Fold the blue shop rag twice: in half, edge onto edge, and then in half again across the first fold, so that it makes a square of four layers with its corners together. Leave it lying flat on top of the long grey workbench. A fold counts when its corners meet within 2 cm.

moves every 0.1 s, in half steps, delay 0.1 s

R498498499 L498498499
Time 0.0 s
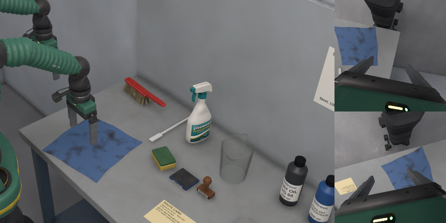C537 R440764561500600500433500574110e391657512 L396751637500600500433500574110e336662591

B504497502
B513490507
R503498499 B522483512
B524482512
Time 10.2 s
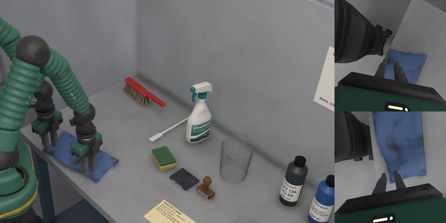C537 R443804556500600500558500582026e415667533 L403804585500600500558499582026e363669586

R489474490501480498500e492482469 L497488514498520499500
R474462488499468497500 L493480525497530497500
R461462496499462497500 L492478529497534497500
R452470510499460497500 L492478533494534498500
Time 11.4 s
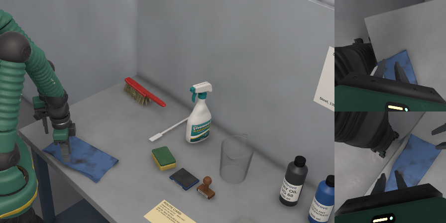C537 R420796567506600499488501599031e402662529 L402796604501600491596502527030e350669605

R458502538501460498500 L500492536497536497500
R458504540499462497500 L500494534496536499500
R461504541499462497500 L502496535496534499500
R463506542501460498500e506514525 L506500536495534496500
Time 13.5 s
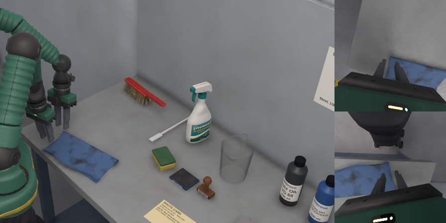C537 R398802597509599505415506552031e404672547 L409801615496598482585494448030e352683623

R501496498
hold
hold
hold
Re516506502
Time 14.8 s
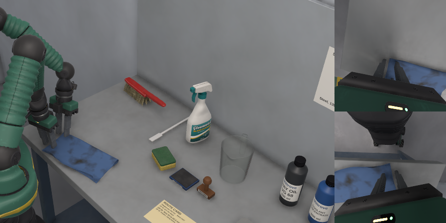C537 R399810597510599506415505552031e406677552 L409810613492597478585495448030e357690626

R505504493 L505504493
R513504488498500499471 L510504491500500500477
R517504487 L514504490
R515504488 L514504492
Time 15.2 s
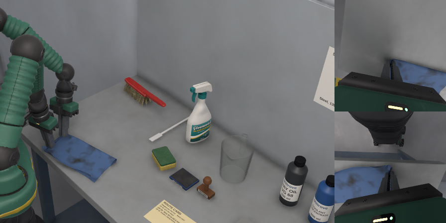C537 R401810596511599507415505552004e406676551 L410810611493597478585495448003e358691625

L508504495
hold
hold
R505488493 L504488495
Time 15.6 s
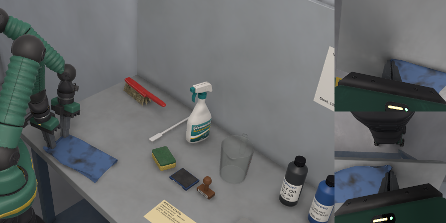C537 R402810595511599507415505552004e406676551 L411810611492597478585495448003e359691625

R510470491 L509470493
R519452483 L518452485502500501500
R529440472 L530440477
R544436461501500503500 L547436466502500501500
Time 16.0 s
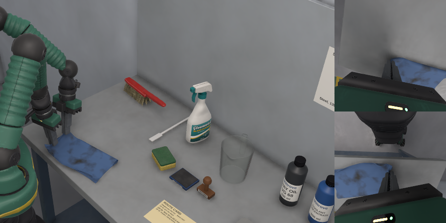C537 R406802592511599507415506552004e408670543 L415802608492597479585495448002e358687622

R556440452 L558440457501500503500
R560454454501500503500 L563452457
R552466457 L556464463502500501500
R531482473 L533480480
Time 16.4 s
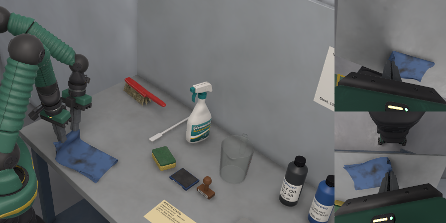C537 R417792583509599509415503552004e411663528 L426792600490597479585497448002e365687616

R509492488 L511490493
hold
hold
L499498504
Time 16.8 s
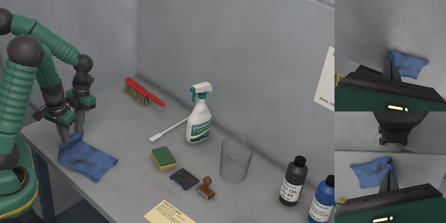C537 R419791582509599509415504552004e411663527 L428791599491597479585497448002e366687616

hold
R511494487 L515492493
R537486469499500502500 L539482474502500501500
R561486450 L563482455
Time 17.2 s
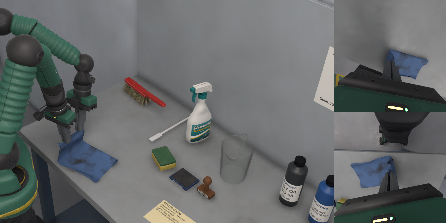C537 R422790580509599509415503552004e411662524 L431789596490597479585497448002e368688614

R577494437501500503500 L580492444504500501500
R582508434501500503500 L585508442
R580524438 L584522446504500501500
R569538445499500502500 L575536453
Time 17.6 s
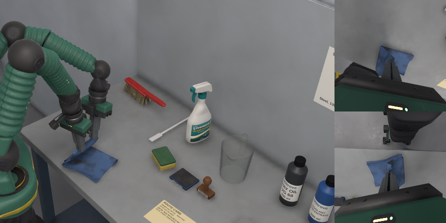C537 R439791568508599510415501552004e416661517 L448791584488597480585500447002e383699605

R558546453499500502500 L561546463
R541550464 L544548473503498497500
R524550475 L529548485
R512544485 L515542493
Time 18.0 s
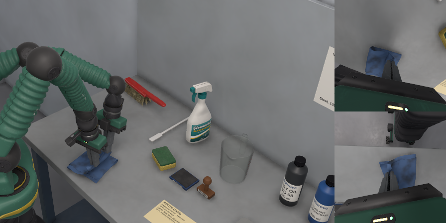C537 R449802560506599511415500552004e426666518 L458801577488597481585501448002e392711597

R503536491 L506534500
R500524494500500500510 L503522503503500499512
R500510494 L503508503
R504500495500500500515 L503500497500500500517
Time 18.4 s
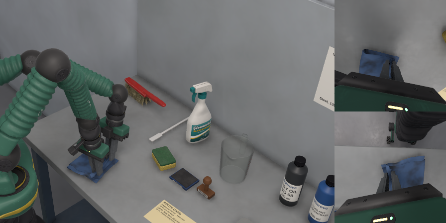C537 R451808558506599511415500552014e430669521 L460807576488598482585501448014e393716596

R506498496 L507496494
R502486494 L505486493
R496468494e494486470 L504468495
R486466486 L496458505
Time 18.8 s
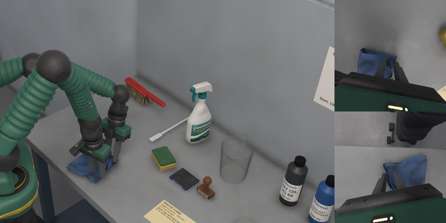C537 R451805557506599510415500552027e429668517 L462804575488597481585501448027e394716594

R474484473 L486464520
R472506473 L477476539
R482526485 L472486552
R491532497 L472492552
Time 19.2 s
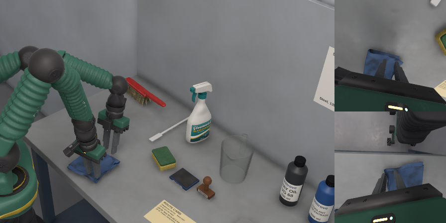C537 R447806553506599511415500552027e427666517 L458799582488598482585501448027e391711599

R496526499 L478496543
R498514499 L484496526
L490496509
hold
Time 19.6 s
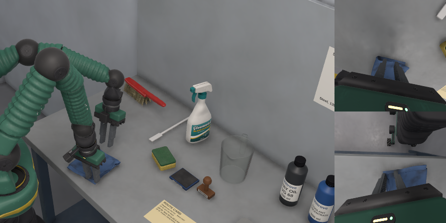C537 R447810553506599510415500552027e429669521 L455799589488598481585500448027e388708603

L498496499
hold
L497498501
hold
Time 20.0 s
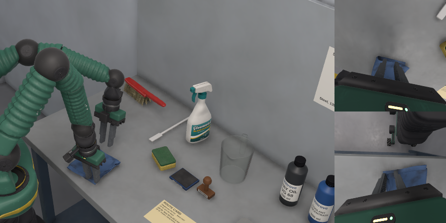C537 R447810553506599510415500552027e429669521 L455799589488598481585501448027e388709603

R496498500 L496498500
R495498502 L493496502
hold
hold
R497498501
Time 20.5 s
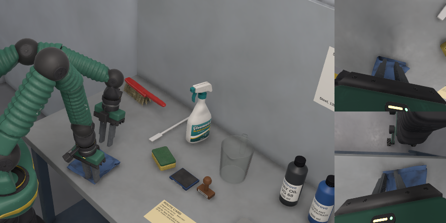C537 R447810553506599510415500552027e428669522 L455798589488598481585501448027e388708603

hold
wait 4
R498474499 L498482499
R498448499500500500540 L498464499500500500540
R493422502500500500540 L493446502501500498540
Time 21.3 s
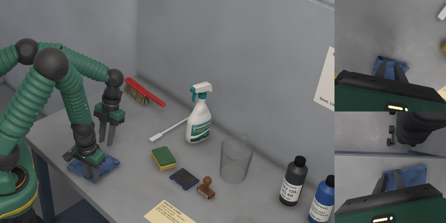C537 R447807553506599510415500552027e426666517 L455797589488597481585501448027e388707603

R487406506500500500540 L485434505501500498540
R476400513500500500534 L474430512500500500532
R470402519 L470436519
R470418519 L472448519
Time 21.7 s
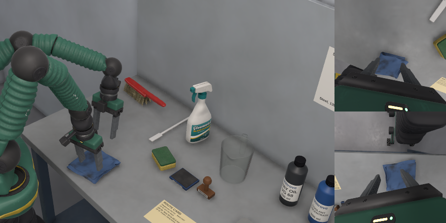C537 R444788555507599510415500552080e409658506 L452784590488598482585500448080e383698604

R475436516 L477460515
R486462510 L487476506
hold
hold
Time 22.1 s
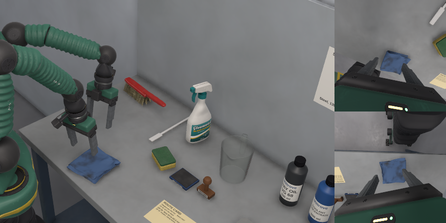C537 R440777557507599510415500552080e399656506 L448777593488598482585500448080e380694605

hold
hold
hold
L496496500
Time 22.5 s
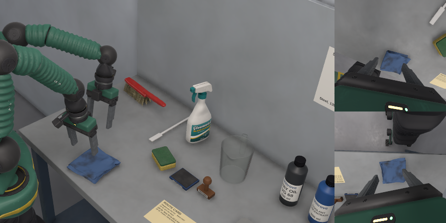C537 R441777557506599510415500552080e399656506 L449777593488598482585501448080e380694605

R496496499
R496496499 L498496499
hold
hold
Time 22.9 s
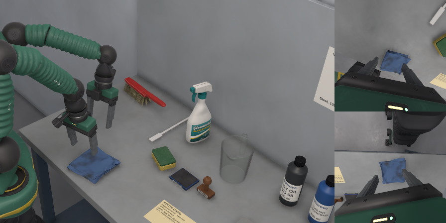C537 R440777557506599510415500552080e399656506 L449777593488598482585501448080e380694605

hold
R506512496498500499460 L514504480501500496460
R515530493497502501460 L533514457503502492460
R521550490497504501460 L550536439504504489460
R519562490497504501460 L556556433503504486471
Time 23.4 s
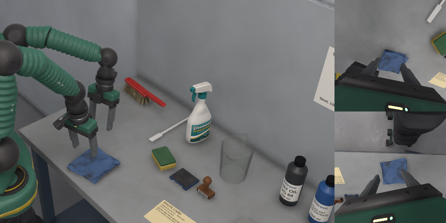C537 R442781557506599509415500553058e409658506 L453779587491598483585498447056e384697601

R514570492497504501460 L554572435503504486500
R508570495497504501471 L547578443506502485500
R503558497498504499500 L537572458505502487500
R501546496498504499500 L524562470502502488500
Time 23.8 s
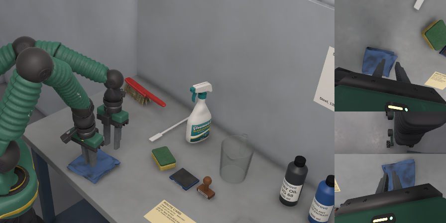C537 R446797555504600507417499555004e424664512 L464795574500599486583493445034e391706594

R499540497 L509552486
R498540499 L500542496
R498534499 L497532501
R501526498 L495522502501500498484
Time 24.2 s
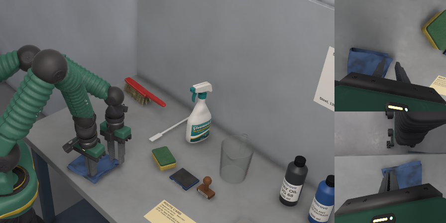C537 R446806554504600506417500556004e430668519 L467806571503599487582490444034e393710594

R499514497 L490510505
R498506499 L484496509500500500475
L481490510
L484492509
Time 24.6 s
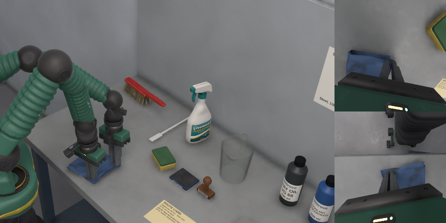C537 R447810554504600507417500556004e430670521 L465808573503599487582490444000e391709595

L490494505
L495496502
hold
hold
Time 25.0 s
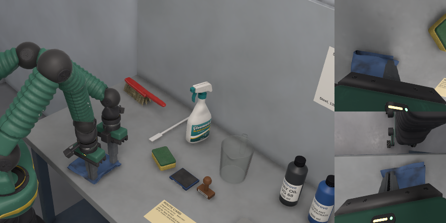C537 R447810554504600506417500556004e430670521 L464808574503599487582490444000e391708596

L508494495500500500536
L519492490
L519494490
L514500492
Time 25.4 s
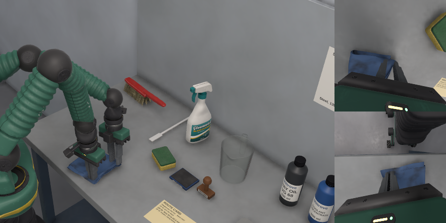C537 R447810554504600506417500556004e430670521 L467807572503599487582490444036e393710594

L508508496501500498500
L502514501501500498488
L492510504
L487502506500500500480
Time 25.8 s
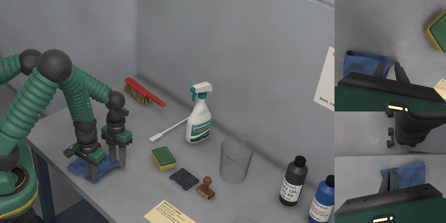C537 R447810554504600506417500556004e430670521 L468809572504599487582490444024e393712593

L485500507
L486498508500500500494
L488496509500500500494
L489496507
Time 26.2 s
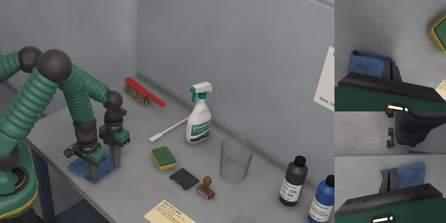C537 R447810554505600507417500556004e430670521 L465809573503599487582490444004e392710595

hold
L496496500
hold
hold
L496484500
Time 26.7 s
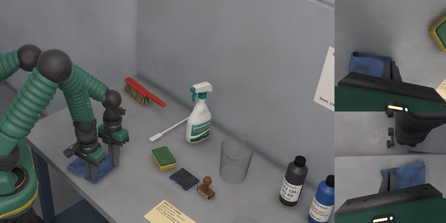C537 R447810554504600506417500556004e430670521 L465809574503599487582490444004e392710596

L492472504
L488474509
L485486512
L485502512
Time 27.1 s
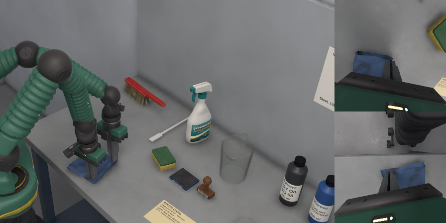C537 R447810554505600507417500556004e430670521 L463805575503599487582490444004e390706597

L488512510
L492514505
L497510503500500500510
L501504498
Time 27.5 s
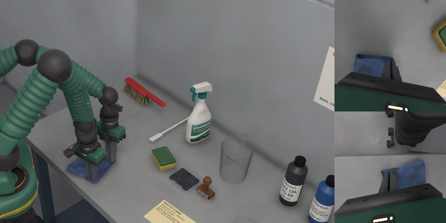C537 R447810554505600507417500556004e430670521 L462808576503599487582490444013e390707598

L504498495501500498517
L509494493
L509488493500500500506
L507470492
